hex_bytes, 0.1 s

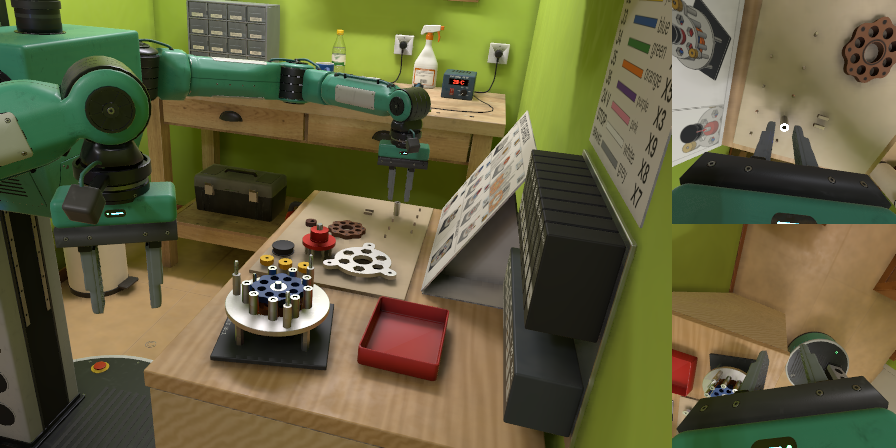R -203 321 502, 0 100 0, -96 0 -28, 46. L 172 444 1186, 0 100 0, -99 0 13, 26. Camera 503, 2 41 91, 100 -6 0

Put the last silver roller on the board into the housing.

80080080080080080094D80480B827800800800C3D
